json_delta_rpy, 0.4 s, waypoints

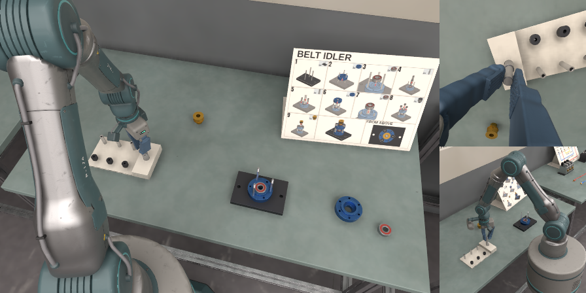R 460 150 94, 0 0 -100, 52 86 -1, 14. Base. Camera -23 -268 938, 53 18 -83, 27 -96 -3

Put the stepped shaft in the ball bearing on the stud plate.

{"arm": {"position": {"x": -2.0, "y": -30.3, "z": 57.7}, "rotation": {"roll": 0.0, "pitch": -0.1, "yaw": 0.5}, "grip": 0.08}}
